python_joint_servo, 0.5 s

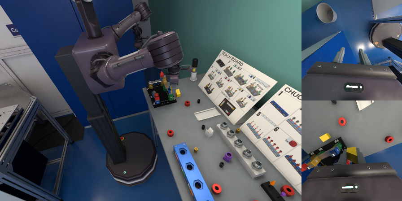R joints 119 36 -117 118 -71 17 9, 417 -136 164, -1 0 -100, -35 -94 0, 27. L joints 114 4 107 108 65 18 -48, 322 533 142, -1 0 -100, -43 -90 0, 46. Torso joints 793. Base. Camera 180 -795 707, 10 74 -66, 97 -22 -11
right.servo_j([2.081, 0.634, -2.048, 2.053, -1.240, 0.290, 0.152])
right.gripper.move(0.027)
left.servo_j([1.995, 0.062, 1.861, 1.886, 1.135, 0.313, -0.831])
left.gripper.move(0.046)
torso.move(0.793)
base.move(0.000, 0.000, 0.000)

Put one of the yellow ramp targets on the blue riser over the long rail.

right.servo_j([2.078, 0.413, -1.980, 1.941, -1.226, 0.366, -0.047])
right.gripper.move(0.000)
left.servo_j([1.996, 0.061, 1.860, 1.886, 1.136, 0.314, -0.831])
